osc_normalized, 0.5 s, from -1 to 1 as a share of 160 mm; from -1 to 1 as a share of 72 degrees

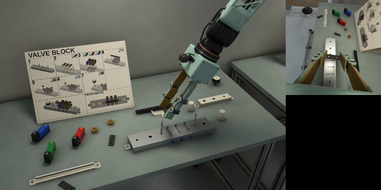R 535 -444 147, 49 -7 -87, -13 -99 0, 57. Camera 928 338 823, -28 -76 -58, -94 34 1

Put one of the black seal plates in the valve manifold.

[-0.044, 0.065, -0.331, -0.001, -0.012, 0.084, 0.46]
